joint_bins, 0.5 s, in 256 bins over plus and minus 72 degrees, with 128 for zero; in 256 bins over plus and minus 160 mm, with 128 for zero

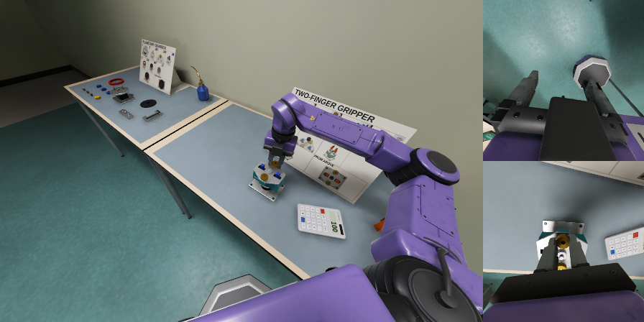R joints 89 59 102 111 50 125 46, 469 -240 916, 0 1 -100, -62 -78 0, 25. L joints 164 80 46 96 -2 -164 89, 398 482 1074, 0 0 -100, 0 -100 0, 94. Torso joints 643. Base. Head -15 48. Camera 125 -19 1357, 65 -17 -74, -26 -97 0

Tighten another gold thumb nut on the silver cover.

114 126 143 128 116 137 224 0 127 130 129 129 126 129 128 255 132 128 128 128 128 128
